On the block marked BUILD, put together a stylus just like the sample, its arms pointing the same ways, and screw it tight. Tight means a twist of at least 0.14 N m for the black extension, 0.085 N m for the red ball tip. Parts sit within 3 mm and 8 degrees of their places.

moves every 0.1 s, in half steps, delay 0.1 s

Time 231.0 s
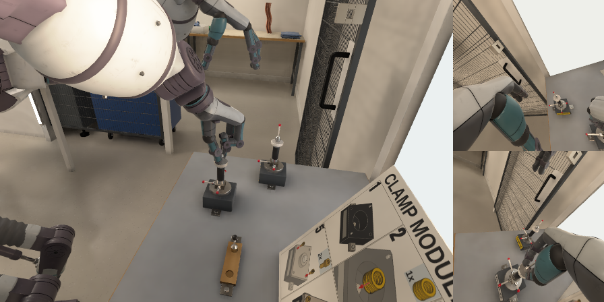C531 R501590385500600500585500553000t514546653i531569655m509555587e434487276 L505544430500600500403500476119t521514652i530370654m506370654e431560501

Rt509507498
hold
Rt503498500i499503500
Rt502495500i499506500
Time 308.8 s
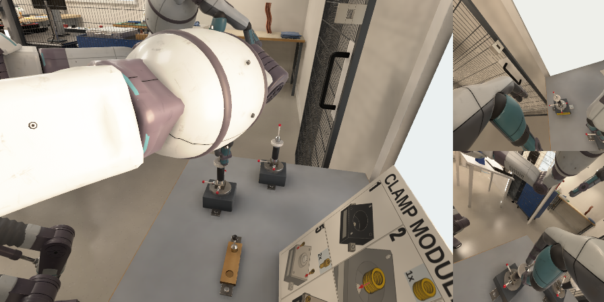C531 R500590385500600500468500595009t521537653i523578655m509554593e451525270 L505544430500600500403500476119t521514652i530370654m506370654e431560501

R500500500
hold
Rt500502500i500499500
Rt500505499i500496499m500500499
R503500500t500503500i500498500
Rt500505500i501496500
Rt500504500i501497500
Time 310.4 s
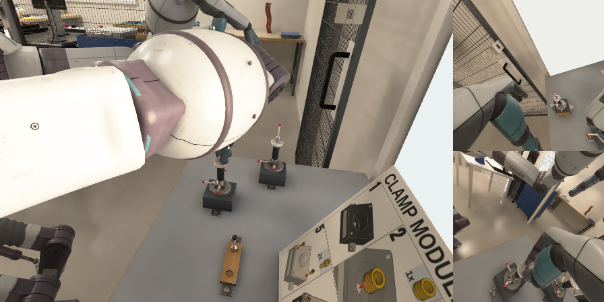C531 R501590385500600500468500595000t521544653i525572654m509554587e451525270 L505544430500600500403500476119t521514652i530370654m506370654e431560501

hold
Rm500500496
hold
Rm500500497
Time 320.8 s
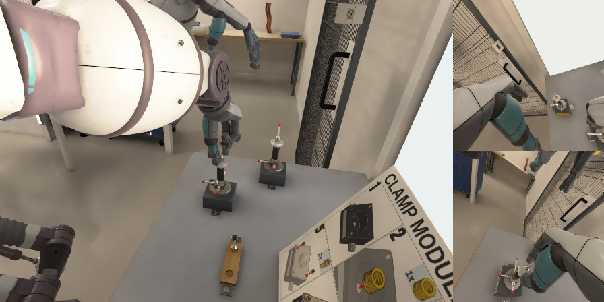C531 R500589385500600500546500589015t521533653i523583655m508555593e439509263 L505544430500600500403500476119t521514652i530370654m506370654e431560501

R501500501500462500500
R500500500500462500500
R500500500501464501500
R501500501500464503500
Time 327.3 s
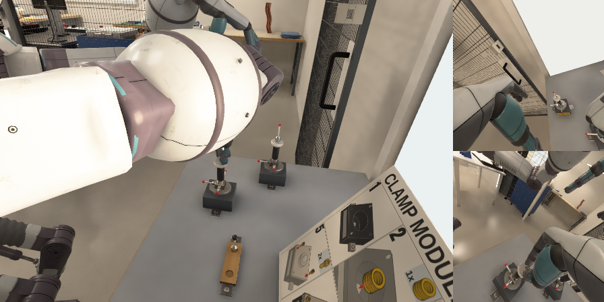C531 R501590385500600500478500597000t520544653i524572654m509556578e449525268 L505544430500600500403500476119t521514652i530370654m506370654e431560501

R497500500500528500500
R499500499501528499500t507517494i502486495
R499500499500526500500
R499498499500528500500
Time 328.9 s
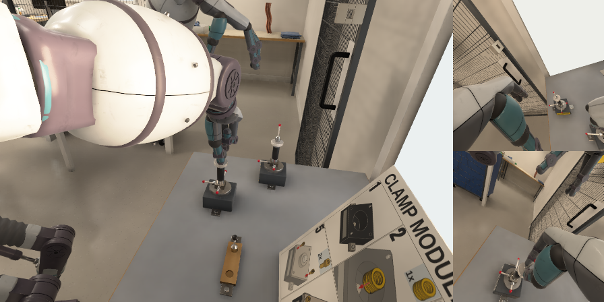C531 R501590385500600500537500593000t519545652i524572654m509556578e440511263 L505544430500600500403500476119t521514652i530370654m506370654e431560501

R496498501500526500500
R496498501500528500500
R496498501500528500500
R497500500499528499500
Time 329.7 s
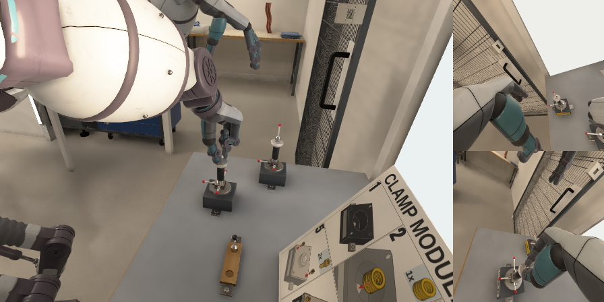C531 R500590385500600501568500574000t524545653i524572654m509556578e436499267 L505544430500600500403500476119t521514652i530370654m506370654e431560501

R501500499499528499500t502507498i501493498
R501498499499528499500t498505498i500495498
R501498496500528500500t496504499
R501500496500526500500t497506498i501493498
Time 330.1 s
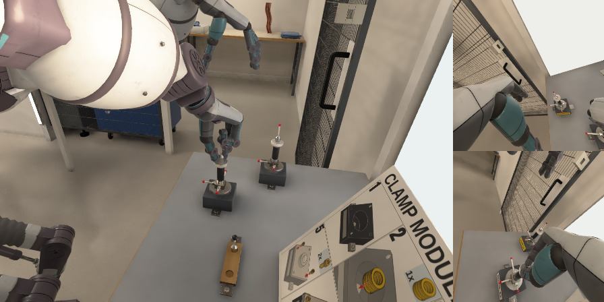C531 R500590386500600500581500559000t527546653i524572654m509556578e435494271 L505544431500600500403500476119t521514652i530370654m506370654e431560501

R501500496500526500500t498509497i501491497
R501500496497526500500t499511496i502489496e506492517
R503500497497522500500t498512496i502487496
R503500497499514499500t499514495i503485495e509510503
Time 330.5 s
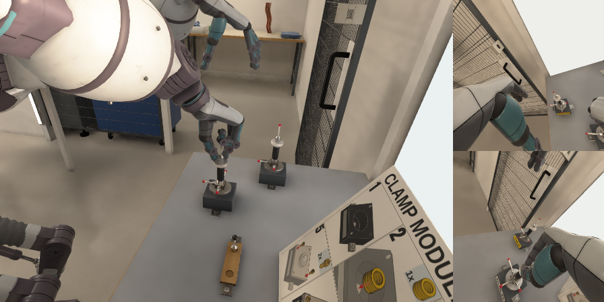C531 R500590385500600501590500543000t525546652i524572654m509556578e436492274 L505544431500600500403500476119t521514652i530370654m506370654e431560501

R503500494500506500500t499515495i503484495
hold
hold
hold
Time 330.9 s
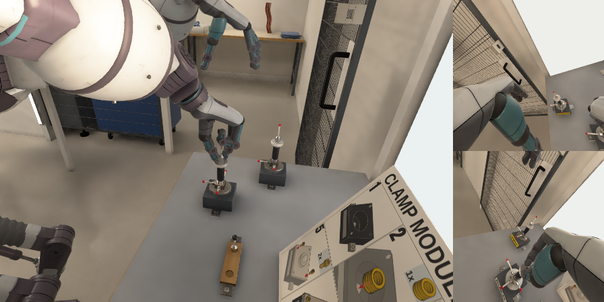C531 R500590386500600501593500538000t525546652i526571654m509556578e437493274 L505544431500600500403500476119t521514652i530370654m506370654e431560501

R501500499500500500500
hold
R500500497
Rt499516494i501485494
Rt499514495i501487495
Rt500506498i500494498
Rt501499500i501500500
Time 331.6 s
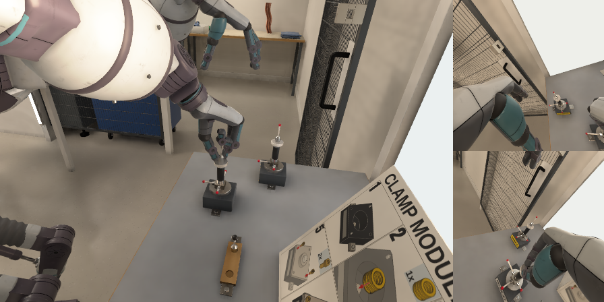C531 R500590386500600501593500537000t524546652i525570654m509556578e437493274 L505544431500600500403500476119t521514652i530370654m506370654e431560501

Ri501500500
Rt500499500i501500500
hold
Rt499498500i499501500
Rt499496500i499503499
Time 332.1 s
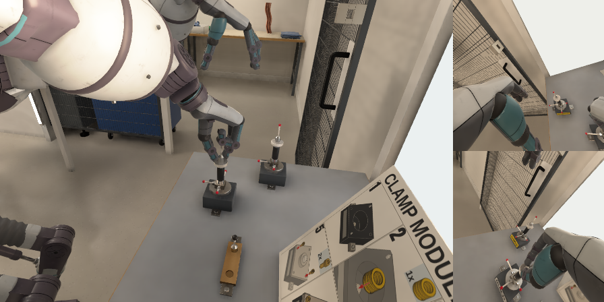C531 R500590386500600501593500537001t525543653i526573655m509556578e437493274 L505544430500600500403500476119t521514652i530370654m506370654e431560501

hold
Rt500498500i500502499
Ri500501500
R500500500500494500500t499499500i499501501m500499505
R501498499497486500500t498497500i498503501m500499507
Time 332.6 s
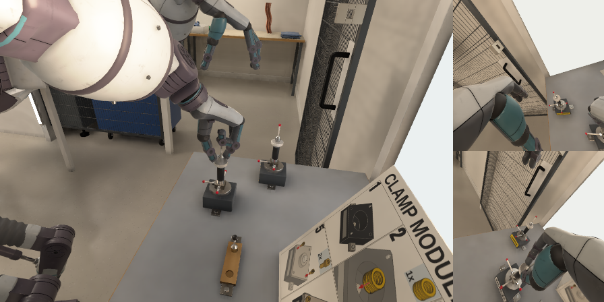C531 R500590385500600501593500537006t524540653i526576654m509556578e437493274 L505544430500600500403500476119t521514652i530370654m506370654e431560501

R503498497497476500500m500501509
R501498499500468500500t498498500i499502500m500500504
R501498499501462501500t498497500i499502500m500500503
R500498500501460501500m500500503
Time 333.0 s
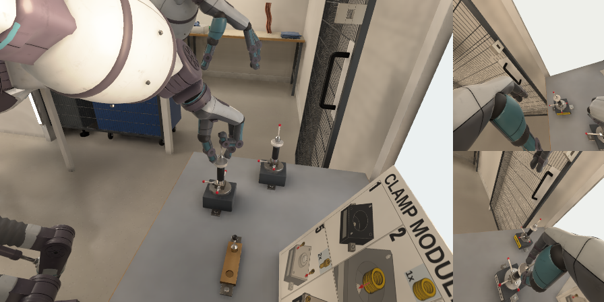C531 R500590385500600499586500551010t523537653i524579655m509555587e436495271 L505544430500600500403500476119t521514652i530370654m506370654e431560501

R500498500501462501500i499503500
R500500500501462501500i500502500m500500503
R500500500500462500500t500498501i500502500
R503500500501460499500m500500502
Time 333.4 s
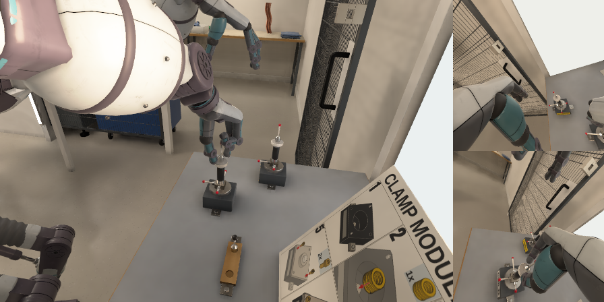C531 R500589385500600499572501570013t521535653i523581655m509555590e436499267 L505544430500600500403500476119t521514652i530370654m506370654e431560501

R500500500501460501500m500500502
R500498500501462501500
R500500500501462501500m500499501
R501500501500460500500
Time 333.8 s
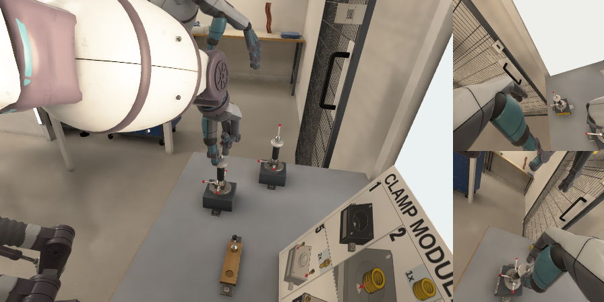C531 R500589385500600500547500588015t521533654i523583655m509555592e438507264 L505544430500600500403500476119t521514652i530370654m506370654e431560501

R500502500499460501500
R500500500501462501500
R501500501501462501500
R501500501501460501500
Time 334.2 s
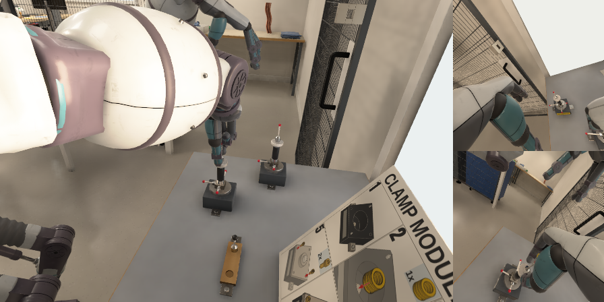C531 R500589385500600500522500598015t521533654i523583655m509554593e442516263 L505544430500600500403500476119t521514652i530370654m506370654e431560501

R501500501499460501500
R500502500499462501500
R500502500500462500500
R500502500500462500500t500501500i500499500
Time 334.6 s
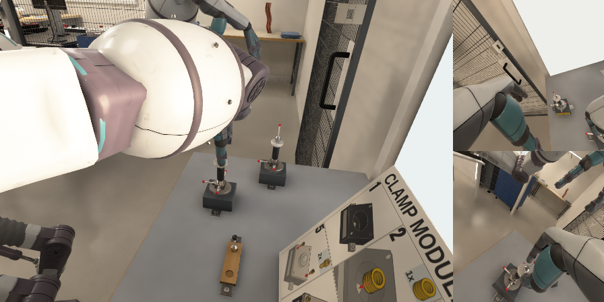C531 R500589385500600500495500600015t521533654i523583655m509554593e446521265 L505544430500600500403500476119t521514652i530370654m506370654e431560501

R501502501499462501500
R501500501499460501500t500502500
R501502501499460501500i500499500
R501500501500462500500t500502500
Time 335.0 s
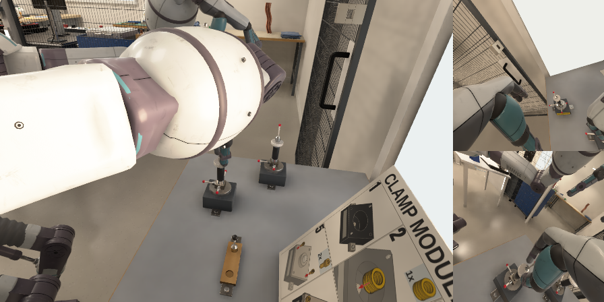C531 R500589385500600500468500595014t521534654i523582655m509554593e451525270 L505544430500600500403500476119t521514652i530370654m506370654e431560501

R501502501500462500500i500498500
R500502500499462501500t500502500i500499500
R499502501499462501500t500503499i500498499
R500500503499462501500t500502500i500499500
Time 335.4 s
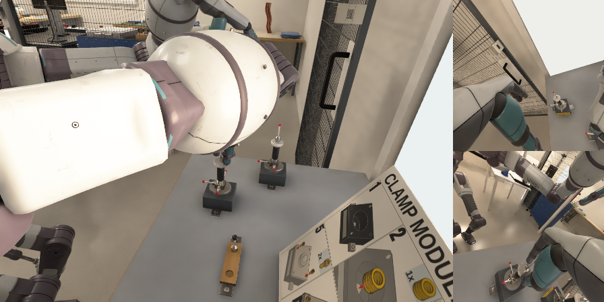C531 R500589385500600500444500583011t521536654i523581655m509554593e455527276 L505544430500600500403500476119t521514652i530370654m506370654e431560501

R501502501499468501500t500503499i500498500
R500502500497474500500t501506499i501495499m500500498
R500502500499486499500t500499500i500499500m500501500
Rm500500501
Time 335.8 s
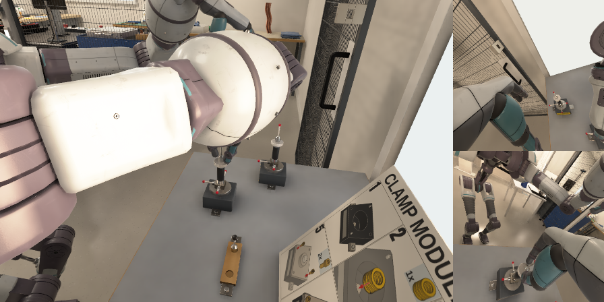C531 R501589385499600500428499569007t522539653i523579655m509554593e459528282 L505544430500600500403500476119t521514652i530370654m506370654e431560501

R500500500500500500500
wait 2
Rt500501500
Ri500499500
Rt501506499i501494499m500500498
Rt500501500i500498500m500501500
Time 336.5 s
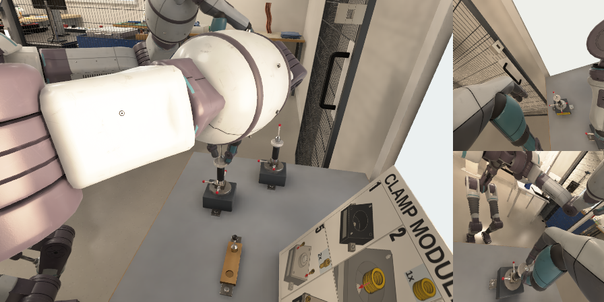C531 R500590386500600500425500566008t521538653i523578655m509554593e459528282 L505544430500600500403500476119t521514652i530370654m506370654e431560501

Rt500504499i500497499m500500499
Rt500508498i501494498m500500497
Rt501515496i502487496m500499496
Rt501517495i502485495m500500496
R500500500t502516495m500500496
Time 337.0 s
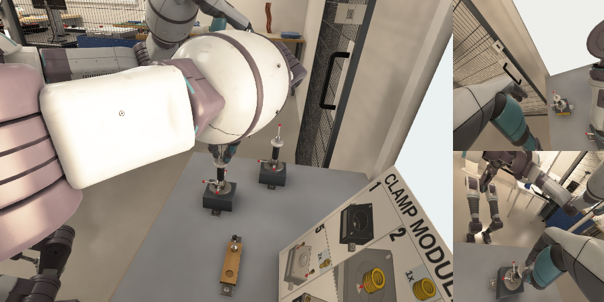C531 R501590385500600500425500566000t522543652i524573653m509554590e459528282 L505544430500600500403500476119t521514652i530370654m506370654e431560501

Rt502516495m500500496
Rm500500496
Rm500500496
hold
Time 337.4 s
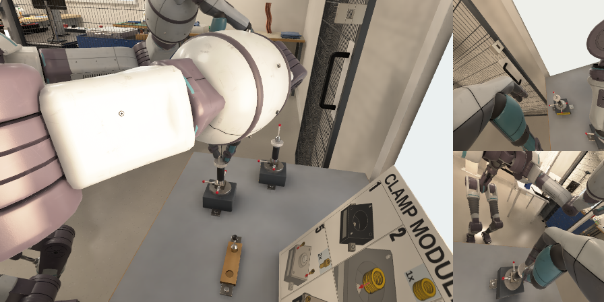C531 R501590385500600500425500566000t521544652i524572653m509554585e459528282 L505544430500600500403500476119t521514652i530370654m506370654e431560501

Rm500500496
hold
hold
R500500500500504500500t503516495m500501498
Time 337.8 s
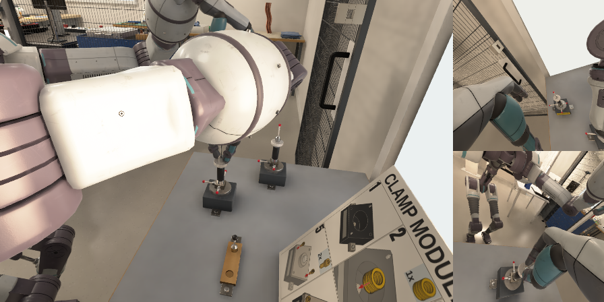C531 R501590385500600500425500566000t521544652i524572653m509554580e459528282 L505544430500600500403500476119t521514652i530370654m506370654e431560501

R500502500500508500500
R500502500500514500500
R500500500500518500500
R500500500500522500500
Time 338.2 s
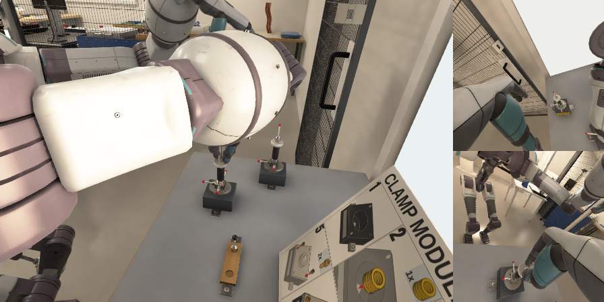C531 R501590385500600500427500569000t521544652i524572653m509555579e458528281 L505544430500600500403500476119t521514652i530370654m506370654e431560501

R500502500500524500500
R500502500500524500500
R500500500500524500500
R500500500500526500500
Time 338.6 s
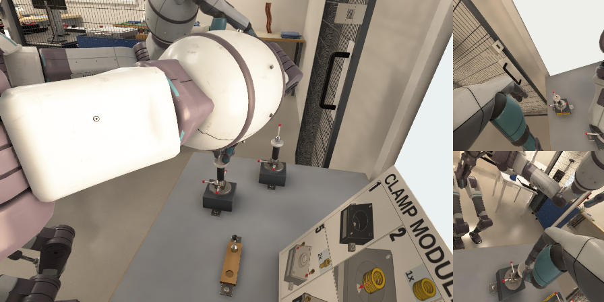C531 R501590385500600499440500580000t521544652i524572653m509555579e456527277 L505544430500600500403500476119t521514652i530370654m506370654e431560501

R500500500501526499500
R499500499501526499500
R500500500500526500500
R500500500500526500500
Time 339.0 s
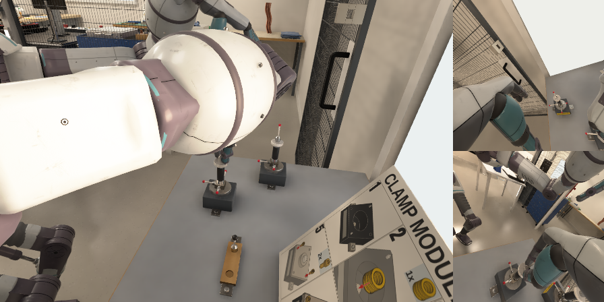C531 R501590385500600499456501590000t520544652i524572653m509555579e453526273 L505544430500600500403500476119t521514652i530370654m506370654e431560501

R501500501501526499500t506516495e486500478
R500500500501526499500
R500500500500526500500
R500500500500526500500
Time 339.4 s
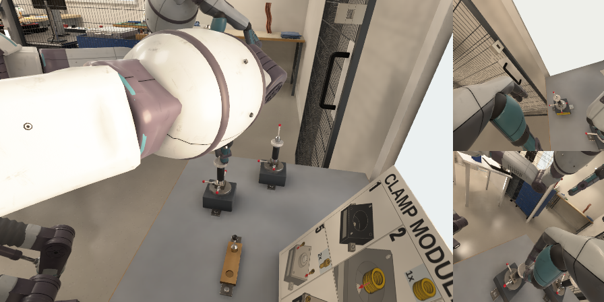C531 R501590385500600499472501596000t519544652i524571653m509555578e450525269 L505544430500600500403500476119t521514652i530370654m506370654e431560501

R501500499501526499500t508516495
R499502499501526499500
R499500499500526500500
R497500500500526500500
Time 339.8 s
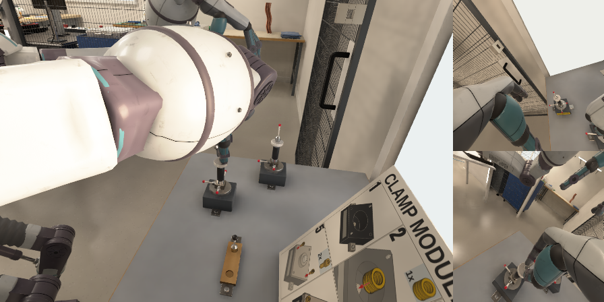C531 R501590385500600499488501599000t518544652i524571653m509555578e447523266 L505544430500600500403500476119t521514652i530370654m506370654e431560501

R497500500500526500500
R497500497501526499500t509516495i502488496
R497500497500526500500
R497500497500526500500
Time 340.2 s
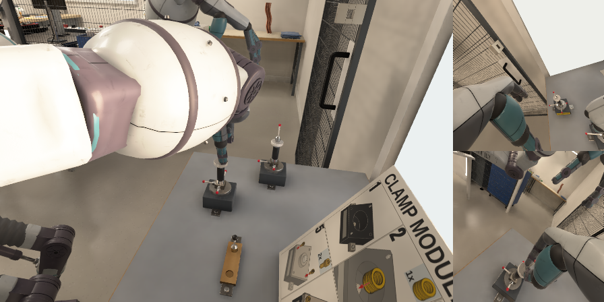C531 R501590385500600499506501600000t518544652i524571653m509555578e444519264 L505544430500600500403500476119t521514652i530370654m506370654e431560501

R497500500500526500500
R499500501500526500500
R499500501500526500500t510516495
R500500500499526499500
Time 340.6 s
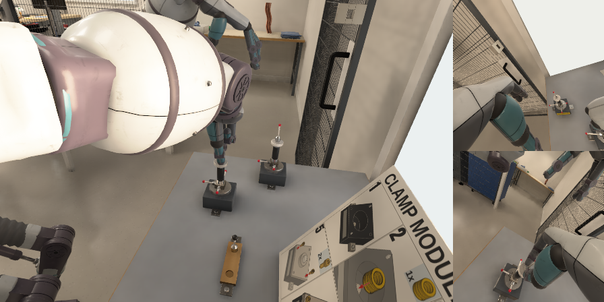C531 R501590385499600500524500597000t519545652i525572654m509555578e442515263 L505544430500600500403500476119t521514652i530370654m506370654e431560501

R500500500499526499500
R501500499499526499500
R501500499501526499500t503515495
R504500499501526499500
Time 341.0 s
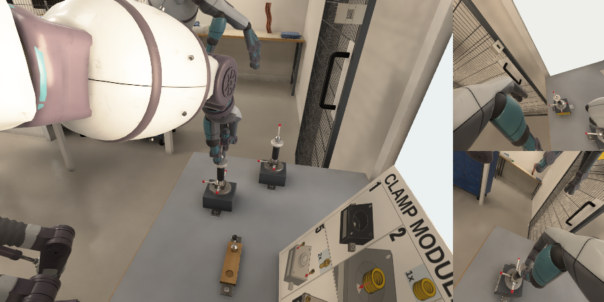C531 R500590385499600500543501590000t526545653i525572654m509555578e439509264 L505544430500600500403500476119t521514652i530370654m506370654e431560501

R504500499500526500500t498513495i502487495
R504500499499526499500
R504500499499526499500e493470513
R506500497499526499500t498515495i501487496
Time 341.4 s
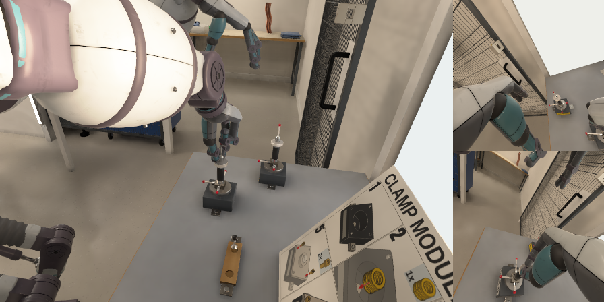C531 R500590385499600500558500581000t527546652i525571653m509555578e437502266 L505544430500600500403500476119t521514652i530370654m506370654e431560501

R504502496499526499500
R504500496499526499500
R506500497499526499500
R507502496500526500500i502486495
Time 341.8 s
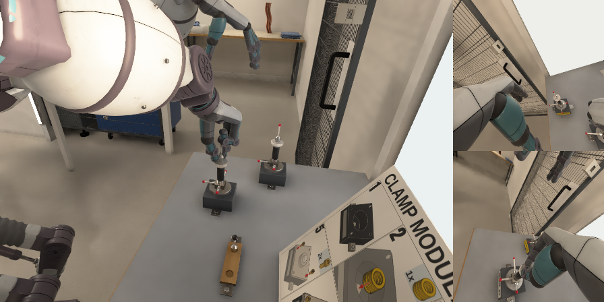C531 R500590386500600500571500570000t526546652i524571654m509555578e436497269 L505544430500600500403500476119t521514652i530370654m506370654e431560501

R506500494500526500500
R506500494499528499500
R506500494497528500500
R506500494497526500500e506500508
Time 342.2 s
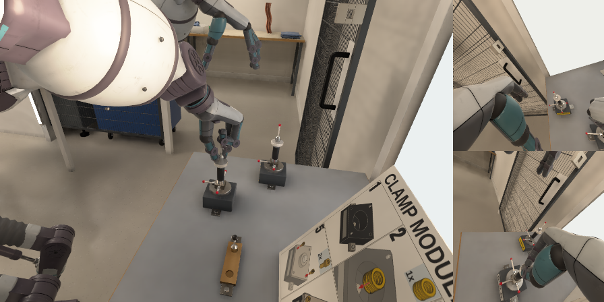C531 R500590386499600501583500556000t525546652i524570654m509555578e435493272 L505544431500600500403500476119t521514652i530370654m506370654e431560501

R504500493499524499500t498515495e511518500
R506502491499520499500
R506500491499516499500
hold
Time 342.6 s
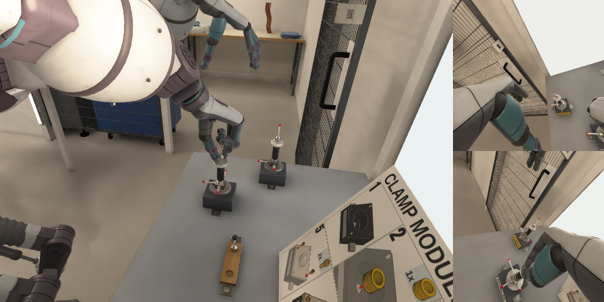C531 R500590386500600501591500542000t525547652i525570654m509555578e437494273 L505544431500600500403500476119t521514652i530370654m506370654e431560501

hold
hold
hold
R500500497500500500500
hold
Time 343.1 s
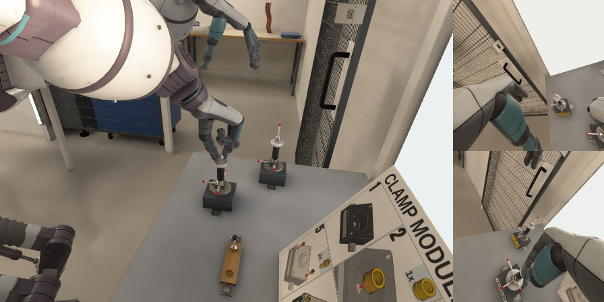C531 R500590386500600500592500539000t525546652i525570654m509555578e437493274 L505544431500600500403500476119t521514652i530370654m506370654e431560501

hold
hold
R500500500500500500500
hold
Rt498514495i502485495
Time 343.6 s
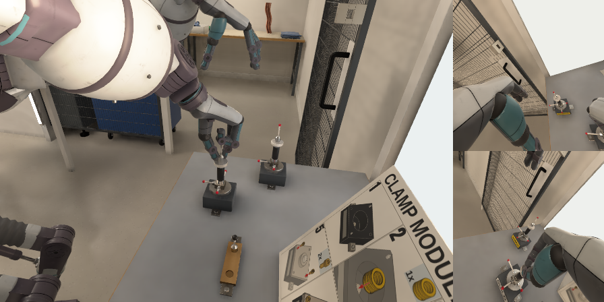C531 R500590386500600501592500539000t524547652i525570654m509556578e437493274 L505544430500600500403500476119t521514652i530370654m506370654e431560501

R500500497
R500500500500500500500
hold
Rt499516495
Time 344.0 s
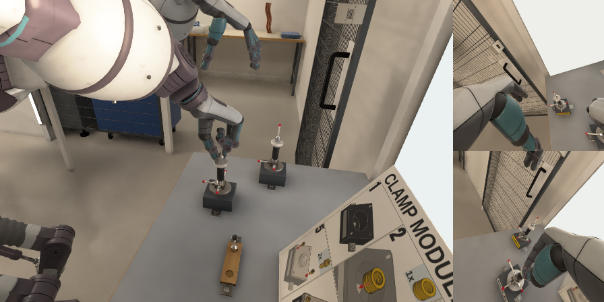C531 R500590387499600502592500539000t523547652i525569654m509556578e437493274 L505544430500600500403500476119t521514652i530370654m506370654e431560501

Rt500514495i502490496
Rt500512496i501493497
Rt500511496i501494497m500500501
Rt499508498i500497499m500500502
Rt498498500i499505501m500499506
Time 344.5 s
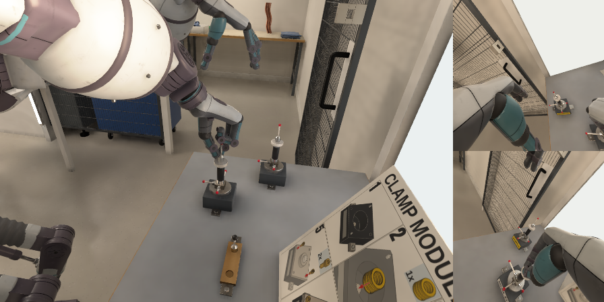C531 R499589387499600502592500539000t523550652i526563652m509556578e437493274 L505544430500600500403500476119t521514652i530370654m506370654e431560501

Rt498489502i498513503m500500508
Rt498487502i498515503m500499512
Rt498488501i498515502m499500512
Rt499495500i499507501m499500510
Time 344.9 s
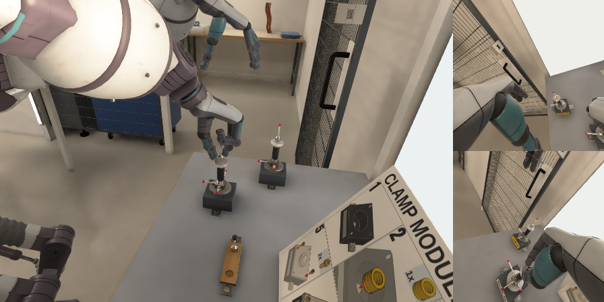C531 R500589387500600502592499539005t522540653i524576655m509554586e437493274 L505544430500600500403500476119t521514652i530370654m506370654e431560501

Rt500499500i500501500m499501510
Ri500499500
R501512499497494500500m500502508
R506514494494488500500t500499500m500503508
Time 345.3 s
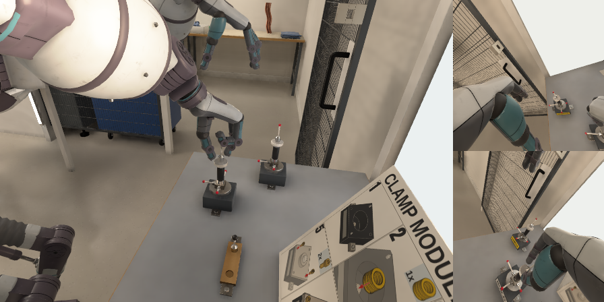C531 R500588386500600502592499539009t521537653i523580655m508553591e437493273 L505544430500600500403500476119t521514652i530370654m506370654e431560500

R506512494494478500500t500498500i500501500m500503508
R504508499496468501500t500499500i499500500
R503498500500462500500t500498500i499502500
R500496500501462501500t501500500i499500500m500500497
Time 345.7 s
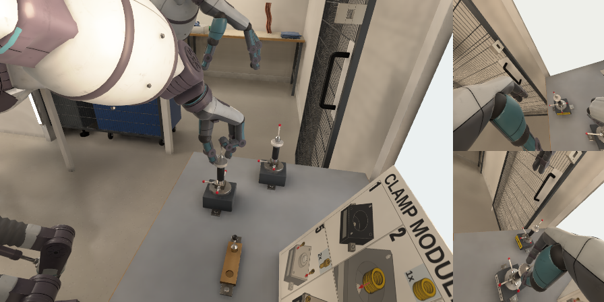C531 R501590386500600499584500554012t521536653i523580655m508556599e436495272 L505544431500600500403500476119t521514652i530370654m506370654e431560501

R500496500501462501500t500498500i500502500m500500496
R501498499500462500500t500500499i500500499m500500496
R503500500500462500500t500498500i500502500m500499497
R503500500501462501500
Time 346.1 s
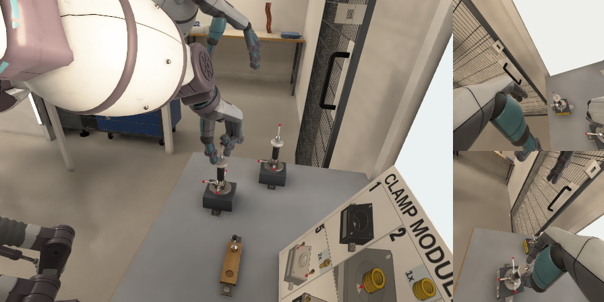C531 R500589385501600499567500574013t521535653i523581654m508556595e436499267 L505544430500600500403500476119t521514652i530370654m506370654e431560501

R500500500501462501500
R500500500501462501500m500499499
R500500500501462501500
R500500500500462503500
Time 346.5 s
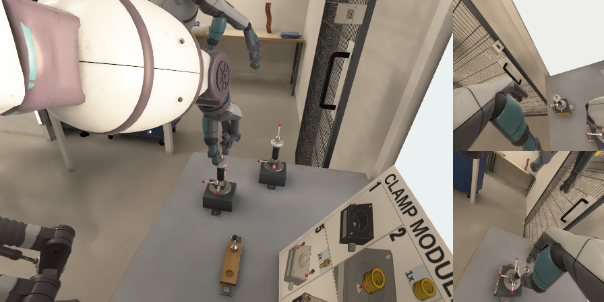C531 R501589385500600500545500589015t521533653i523582655m508555593e438507264 L505544430500600500403500476119t521514652i530370654m506370654e431560501

R500502500499462501500
R500502500500462500500
R500502500500462500500
R500502500501462501500t500501500i500499500
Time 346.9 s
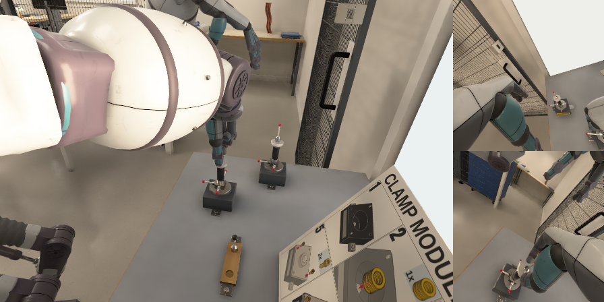C531 R500589385500600499520500598015t521533653i523582655m508554593e442515263 L505544430500600500403500476119t521514652i530370654m506370654e431560501

R501502501501462501500
R501502501499462501500t500502500
R501500501499462501500i500499500
R501500501499464501500
